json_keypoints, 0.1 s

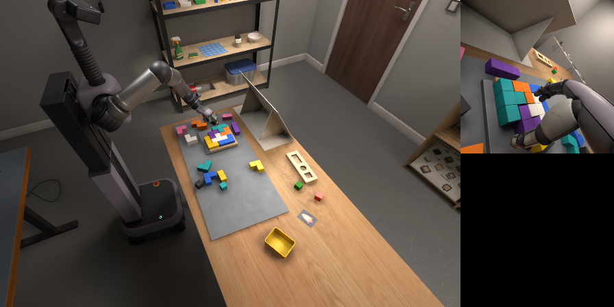R 520 -26 916, 15 -14 -98, 67 -71 20, 69, tips 13 -2 104, 20 80 106, 5 80 105, -8 34 55. Base. Camera 334 -1023 1820, 18 62 -76, 95 -30 -1
{"arm": {"points": [502.8, -8.6, 1033.9, 490.2, 6.1, 907.4, 550.3, -57.2, 925.4], "thumb": [12.6, -1.8, 104.5], "index": [20.2, 79.7, 105.6], "middle": [5.4, 80.1, 105.3], "ring": [-8.2, 34.0, 55.5]}, "base": [0.0, 0.0, 0.000]}

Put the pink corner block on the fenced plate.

{"arm": {"points": [475.8, -8.2, 1037.0, 454.6, 2.3, 911.3, 533.1, -36.6, 926.2], "index": [20.2, 79.6, 105.6], "middle": [5.4, 79.7, 105.3], "ring": [-8.2, 34.0, 55.6]}}
